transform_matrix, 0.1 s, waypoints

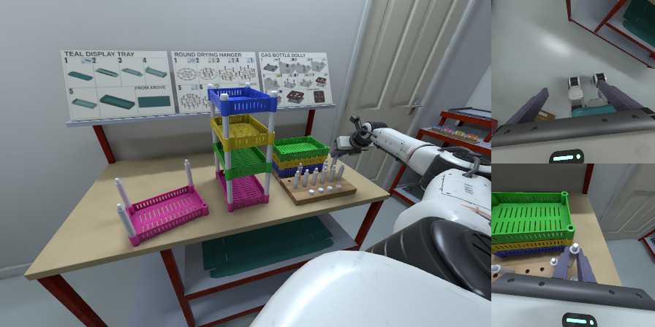R 279 -935 137, 45 -54 -71, -77 -64 0, 18. L 281 117 232, 0 0 -100, 0 -100 0, 128. Base. Head -51 30. Camera 127 -70 530, 55 -67 -50, -77 -63 0
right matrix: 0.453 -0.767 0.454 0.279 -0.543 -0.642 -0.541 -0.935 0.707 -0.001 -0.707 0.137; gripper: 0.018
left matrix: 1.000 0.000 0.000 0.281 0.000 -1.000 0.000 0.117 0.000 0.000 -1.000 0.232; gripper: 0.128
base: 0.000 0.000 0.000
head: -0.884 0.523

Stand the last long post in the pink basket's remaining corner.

right matrix: 0.457 -0.764 0.456 0.280 -0.542 -0.645 -0.538 -0.936 0.706 -0.002 -0.709 0.164; gripper: 0.000
left matrix: 1.000 0.000 0.000 0.281 0.000 -1.000 -0.001 0.117 0.000 0.001 -1.000 0.232
head: -0.877 0.525
